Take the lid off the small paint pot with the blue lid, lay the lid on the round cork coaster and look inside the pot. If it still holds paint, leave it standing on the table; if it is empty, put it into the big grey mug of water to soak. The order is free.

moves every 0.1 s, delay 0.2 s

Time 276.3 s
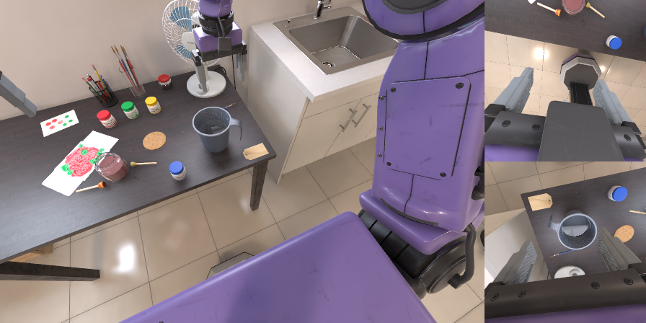C559 R488588363501600501408501461094e537512299 L386571318500600499592500539094e403514235

hold
R500502500 L500502500
R500507500e500507500 L500507500e500507500
R500515500e500516500 L500515500e500516500
R500524500e500524500 L500524500e500524500
R500531500e500527500 L500531500e499527500
R500532500e500527501 L500532500e499527500
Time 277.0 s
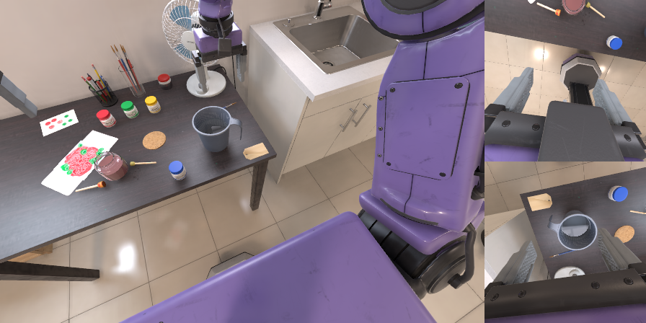C559 R488588363501600501408501461094e537512299 L386571318500600499592500538094e403514235

R500530500e500527501 L500530500e499526500
R500527500e500526500 L500527500e500526500
R500526500e500526500 L500526500e500526500
R500525500e500526499 L500525500e500526500
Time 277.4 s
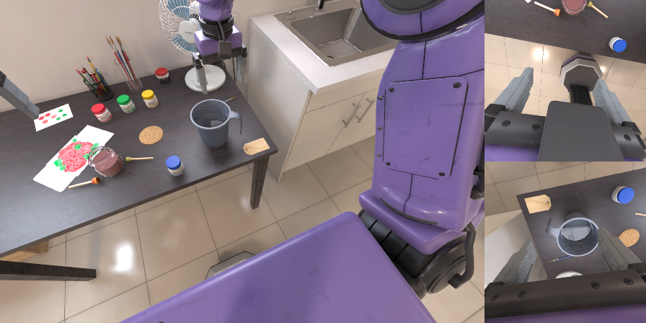C559 R488589363501600501408501461094e537513299 L386573318501600499592500538094e403514235

R500525500e500526499 L500525500e500526500
R500525500e500526499 L500525500e500526500
R500526500e500526500 L501526500e500526500
R500526500e500526500 L501526500e500526500
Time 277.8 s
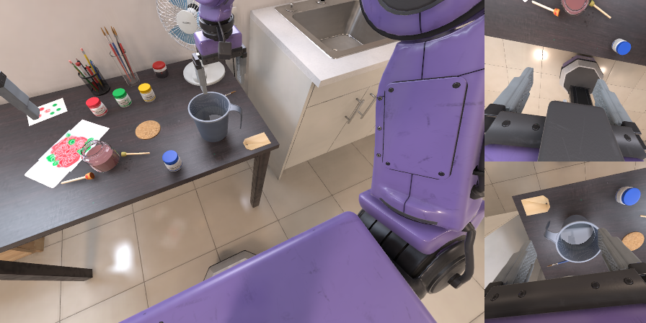C559 R488589363501600501408501461094e537513299 L386573318500600499592500538094e402514235

R500524500e501526500 L501524500e501526500
R501519500e501525499 L500519500e502525500
Le501517500
hold
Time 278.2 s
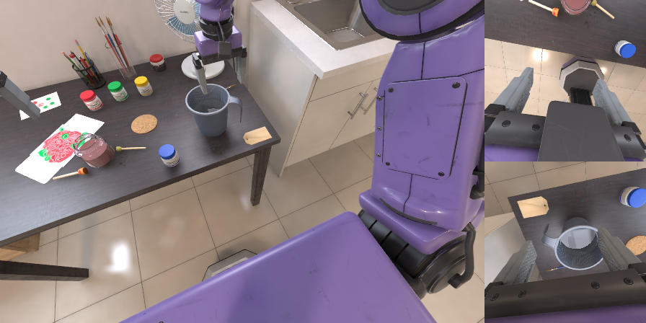C559 R488589363501600501408501461094e537513299 L386573318500600499592500538094e402514235

hold
hold
hold
hold
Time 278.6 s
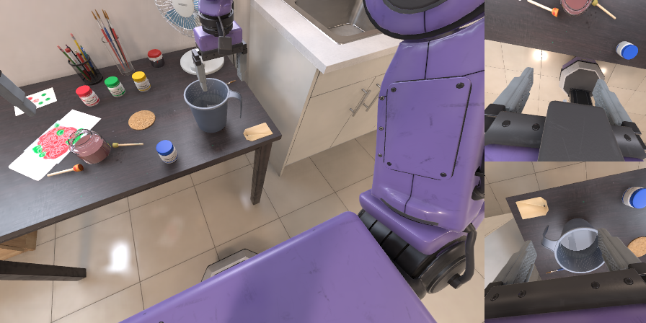C559 R488587363501600501408501461094e537512299 L386571318500600499592500538094e403514235

R500502495496502498500 L503503501500505500500
R502502488491505496500 L506505503500511500500
R504504476481509493500 L513510506500523500500
R507506466472514491500 L518514510500534500497
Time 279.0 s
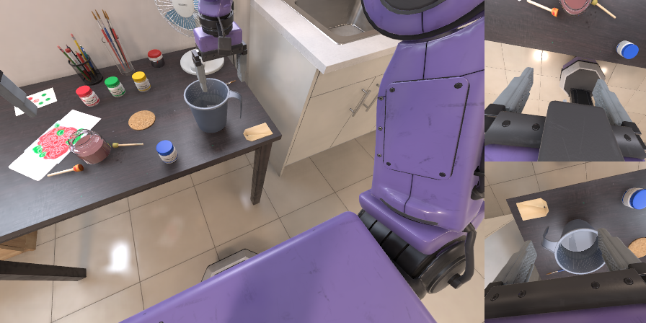C559 R488588363502600499408501462094e537512299 L387571318500600499593500536094e403514235

R509509455461518489500 L523519512500546500500
R509509449455522490500 L526521514500553500500
R504510449452526493500 L529524515500557500500e485518513
R496511453455530496500 L530525517500559500497e485520516
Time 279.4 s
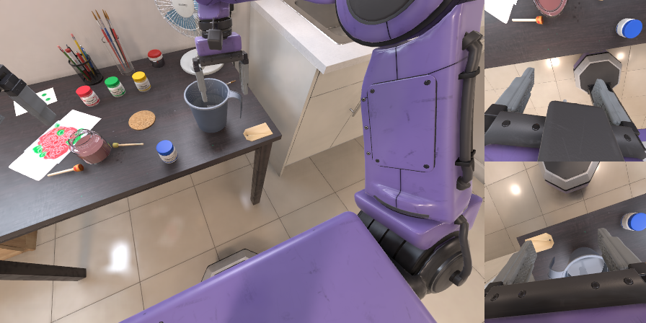C559 R490590351508594466403500477094e535517304 L393576321500600499600500496091e401516237

R486514462462536501500 L531525516500559500507e486521518
R477518471471542504497 L531525516500559499500e489521519
R468524481480550505500 L531525515501559499500e491521519
R461529489487555505500 L530524515501559499497e493522520
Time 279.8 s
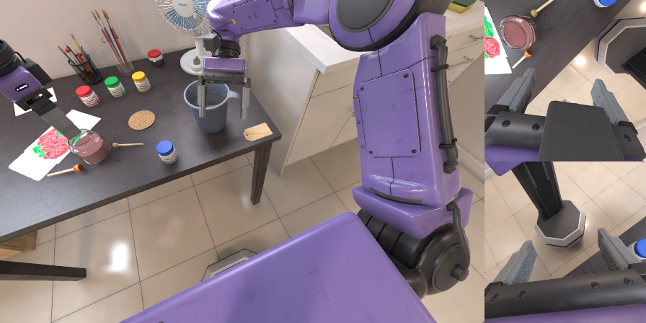C559 R488594336490567426401500513093e539524314 L404584326499600499575500434088e396522242

R457532496491558505500 L531523514501560500500e494522521
R456533501494559506497 L531524514500560500500e496523522
R458533503496559506507 L531524515500560500500e498524523
R462533505497558506500e518497499 L530524516500558499497e500525524
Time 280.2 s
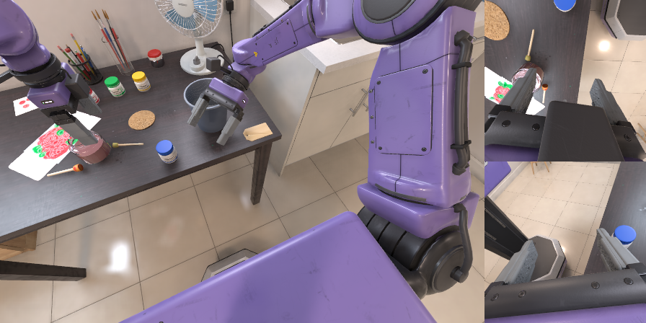C559 R474603332442552437426500568088e545523314 L414592331499600499516499401085e394529249

R469532505498552506500e520507508 L528522515501554499500e501524522
R475532506499545505500e523520520 L526521513501549499500e502522520
R480533506499537504500e516531527 L525520512501548500500e503521519
R481535509499530505503 L527520514500551500500e506523521
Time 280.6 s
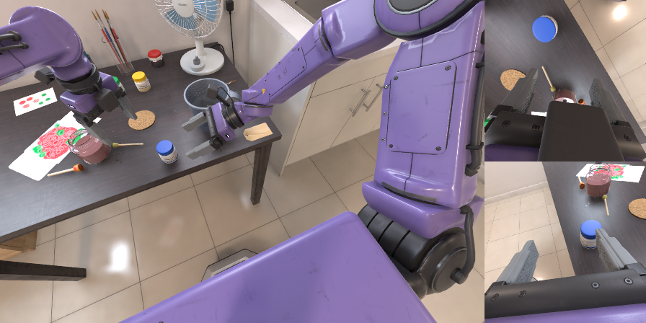C559 R460613334411543483481500598088e550521313 L424600335499600499452499413082e394537257

R482537511500523506500 L528522515500554500497e508526522
R483536513501515506495 L526525514500556500507
R485532512501508506500 L522527512501553499500
R489523510501503505500 L518528509501547499500
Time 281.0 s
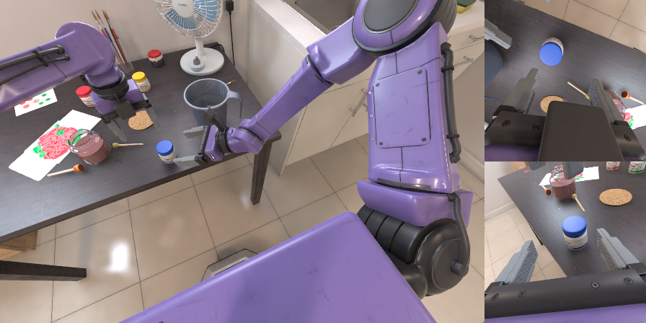C559 R454624337408537513514501599091e551532322 L432607339499600500411499455079e396545264

R493515507501501504500 L513526506501538499500
L508520503501526500500
R499503501 L502514501501516500500
L500507500500508500500
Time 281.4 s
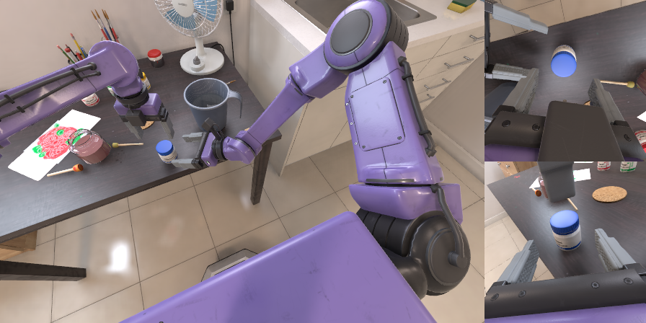C559 R450631340407532517518500598086e546543327 L438616342500600500400500506079e398553269

hold
hold
hold
R497502500 L501502500
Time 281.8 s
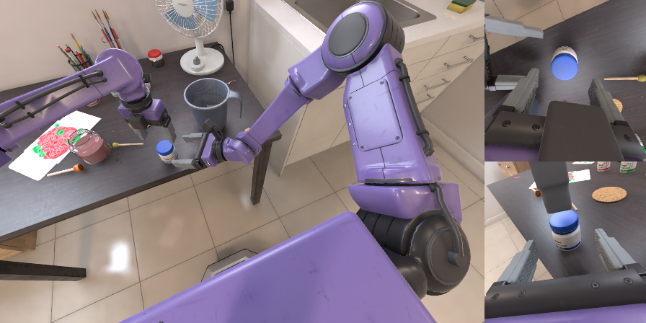C559 R450632341407531517518500598086e546544328 L438619343500600500401500517079e398556270

R494504501 L501506500500500500503e499506501
R487508503 L501511499e498509501
R482511504500500500497 L501516499500500500493
R475513505500500500507 L501521499
R471513505 L501524500500500500490
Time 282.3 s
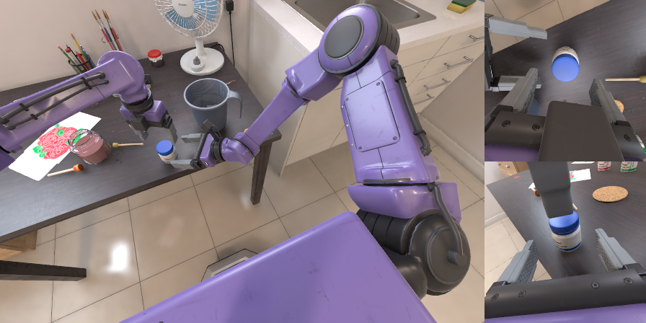C559 R448633341407531517518500598086e545545328 L438620343500600500401500517082e398558271

R472511505 L501522500
R476510505500500500497 L500518501
R482507504 L501512500
R488505503 L501507500
